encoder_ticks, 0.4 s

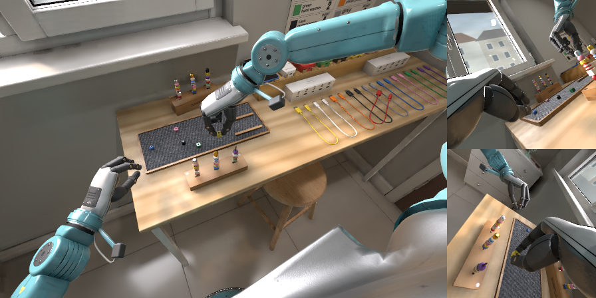R joints 115 58 -120 110 107 -36 -27, 489 -203 113, 0 -1 -100, 40 92 -1, 1, tips 15 36 125, 16 58 126, 7 45 65. L joints 22 29 -43 102 -34 1 73, 519 22 55, 50 -64 -59, -54 30 -79, 2, tips 15 -38 124, 21 -55 125, 4 -56 125. Torso joints 228. Base. Camera 166 -36 523, 52 -29 -80, -49 -87 0
3353,2712,683,3297,3267,1640,1737,1,15,36,125,16,58,126,7,45,65,2304,2375,1558,3205,1666,2058,2883,2,15,-38,124,21,-55,125,4,-56,125,228,0,0,2048

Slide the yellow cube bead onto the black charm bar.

3390,2770,666,3417,3000,1642,2126,0,16,43,122,17,51,124,6,45,65,2301,2372,1561,3199,1665,2062,2881,2,15,-38,124,21,-56,125,4,-56,125,230,0,0,2048
